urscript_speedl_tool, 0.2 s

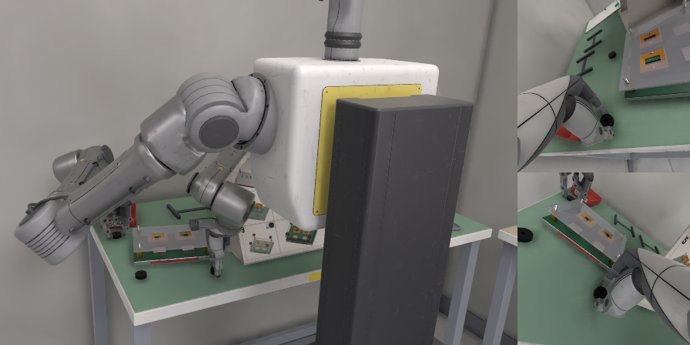R -81 570 1051, 0 100 0, -28 0 96, 13, tips 15 29 134, 16 69 136, 7 48 72, -11 45 65. L -369 572 1230, 0 100 0, -67 0 -74, 13, tips 15 -28 134, 17 -67 135, 7 -48 71, -11 -45 64. Base. Camera 589, 1 30 96, 100 -4 0

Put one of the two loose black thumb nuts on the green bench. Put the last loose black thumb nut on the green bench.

speedl(in_tool([0.000, 0.000, 0.000, 0.00, 0.00, 0.00]), a=5) # right
rq_move(221) # right
set_thumb([0.000, -0.016, 0.002]) # right
set_index([-0.002, 0.017, 0.002]) # right
set_middle([0.000, 0.000, 0.000]) # right
set_ring([0.000, 0.000, 0.000]) # right
speedl(in_tool([0.000, 0.000, 0.000, 0.00, 0.00, 0.00]), a=5) # left
rq_move(220) # left
set_thumb([-0.003, 0.016, 0.002]) # left
set_index([-0.002, -0.015, 0.002]) # left
set_middle([0.000, 0.000, -0.005]) # left
set_ring([0.000, -0.003, -0.009]) # left
set_base([0.000, 0.000, 0.00])
